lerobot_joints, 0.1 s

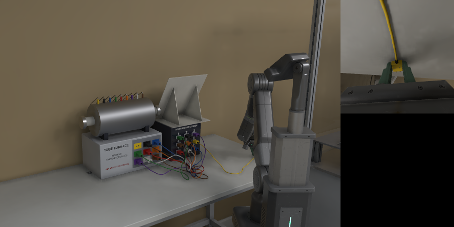R joints -3 37 102 -49 25 82, 605 -89 17, 40 -30 -87, 61 79 0, 24. Torso joints 330. Base. Camera -1397 473 781, 97 -3 -25, -3 -100 1
{"j1.pos": -2.8, "j2.pos": 37.1, "j3.pos": 102.0, "j4.pos": -49.0, "j5.pos": 25.3, "j6.pos": 82.2, "grip.pos": 22, "t1.pos": 329.6, "forward.pos": 0.0, "left.pos": 0.0, "turn_left.pos": 0.0}

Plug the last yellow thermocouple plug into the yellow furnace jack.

{"j1.pos": -3.2, "j2.pos": 35.2, "j3.pos": 101.9, "j4.pos": -46.0, "j5.pos": 26.6, "j6.pos": 78.9, "grip.pos": 0, "t1.pos": 329.6, "forward.pos": 0.0, "left.pos": 0.0, "turn_left.pos": 0.0}
